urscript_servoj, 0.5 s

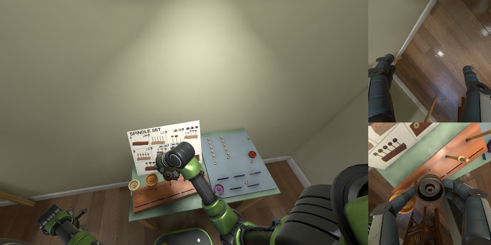R joints -32 0 126 20 -90 154, 396 23 1024, 0 0 -100, -43 -90 0, 48, tips 0 -33 146, 12 32 147, -12 32 147. L joints 54 3 75 -6 -92 -14, 322 558 740, 30 29 -91, -71 -57 -42, 126, tips 0 75 145, 12 -74 147, -12 -74 147. Torso joints 713. Base. Head -9 49. Camera 110 -10 1716, 65 -10 -75, -15 -99 0
servoj([-0.5610, -0.0085, 2.1991, 0.3519, -1.5730, 2.6893]) # right
rq_move(158) # right
set_thumb([0.000, -0.033, 0.146]) # right
set_index([0.012, 0.032, 0.147]) # right
set_middle([-0.012, 0.032, 0.147]) # right
servoj([0.9488, 0.0531, 1.3051, -0.0983, -1.6096, -0.2402]) # left
rq_move(0) # left
set_thumb([0.000, 0.075, 0.145]) # left
set_index([0.012, -0.074, 0.147]) # left
set_middle([-0.012, -0.074, 0.147]) # left
set_torso([0.713])
set_base([0.000, 0.000, 0.0000])
set_head([-0.1518, 0.8500])

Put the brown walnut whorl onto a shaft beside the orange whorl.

servoj([-0.5624, -0.0259, 2.1774, 0.3512, -1.5352, 2.6767]) # right
rq_move(189) # right
set_thumb([0.000, -0.022, 0.144]) # right
set_index([0.012, 0.024, 0.145]) # right
set_middle([-0.012, 0.023, 0.145]) # right
set_base([0.000, 0.000, -0.0003])
